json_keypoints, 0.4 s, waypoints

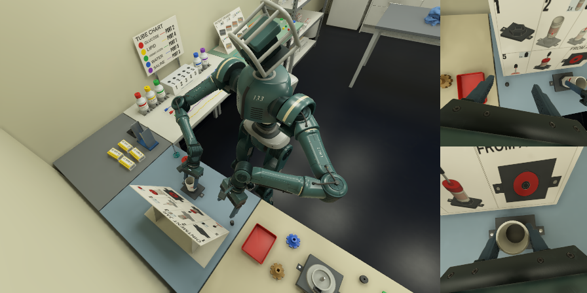R 519 -19 67, 43 15 -89, 36 -93 2, 51. L 486 259 221, 43 -3 -90, -10 -100 -1, 80. Base. Camera 664 555 1060, -33 -53 -78, -78 62 -8
{"right": {"points": [467.6, -36.6, 174.0, 506.5, 14.6, 66.6, 532.5, -51.7, 68.0]}, "left": {"points": [434.6, 262.8, 329.7, 481.4, 209.0, 221.0, 491.0, 308.6, 221.8]}, "base": [0.0, 0.0, 0.000]}

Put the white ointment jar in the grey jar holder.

{"right": {"points": [467.4, -36.5, 172.4, 503.1, 20.6, 64.4, 534.2, -58.7, 66.3]}, "left": {"points": [434.6, 262.8, 329.7, 481.3, 209.0, 221.0, 490.9, 308.5, 221.8]}, "base": [0.2, 0.0, 0.000]}
